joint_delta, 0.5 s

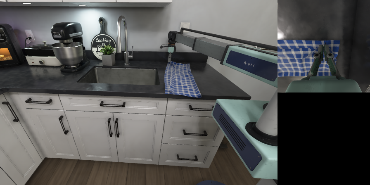R joints -19 92 236 236 1 -92 -62, 935 302 958, 1 2 -100, 99 -17 0, 3. Torso joints 656. Base. Camera -343 532 1314, 87 5 -50, 6 -100 1

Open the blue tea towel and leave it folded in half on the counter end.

R497497503503490493504503 B500500500
